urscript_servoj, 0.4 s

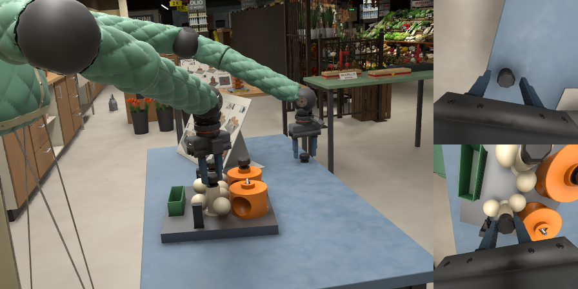R joints 85 33 -111 107 -103 69 128, 692 -68 955, 0 0 -100, 77 63 0, 34. L joints 77 34 -110 50 99 -62 -53, 973 436 852, -1 0 -100, -93 -37 1, 62. Torso joints 864. Base. Camera 870 -1137 1354, -14 95 -27, 99 12 -8
servoj([1.4815, 0.5824, -1.9365, 1.8704, -1.7896, 1.1973, 2.2303]) # right
rq_move(176) # right
servoj([1.3441, 0.5950, -1.9150, 0.8699, 1.7330, -1.0870, -0.9210]) # left
rq_move(111) # left
set_torso([0.864])
set_base([0.000, 0.000, 0.0000])

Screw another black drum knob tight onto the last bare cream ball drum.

servoj([1.4567, 0.5888, -1.9050, 1.8676, -1.8003, 1.2226, 2.6832]) # right
rq_move(255) # right
servoj([1.3314, 0.5918, -1.9104, 0.8593, 1.7314, -1.0731, -0.9311]) # left
set_base([0.000, 0.000, -0.0002])
